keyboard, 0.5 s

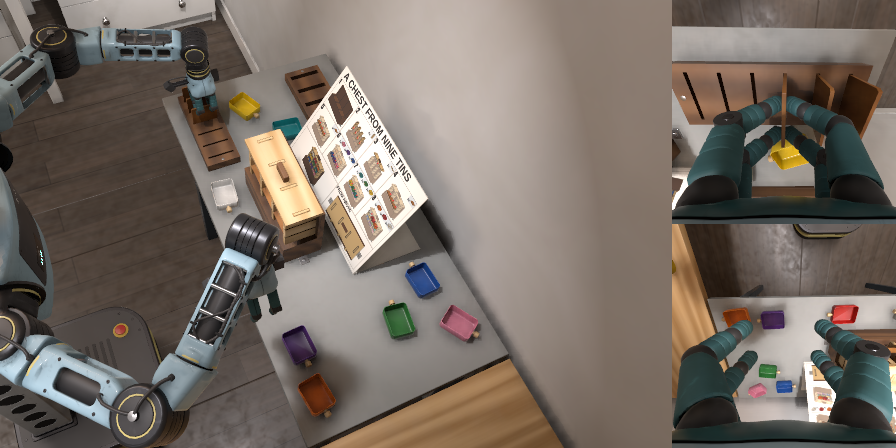R -64 1062 463, 0 100 0, -42 0 91, 60, tips 19 -38 131, 19 38 131, -19 38 131, -19 -38 131. L -252 1271 1098, 0 100 1, -42 -1 91, 0, tips 19 7 130, 19 -7 130, -19 -7 131, -19 6 131. Base. Camera 1352, 7 86 51, 100 -8 0

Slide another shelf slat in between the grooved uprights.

L> r35 s1 thumb 0 0 1
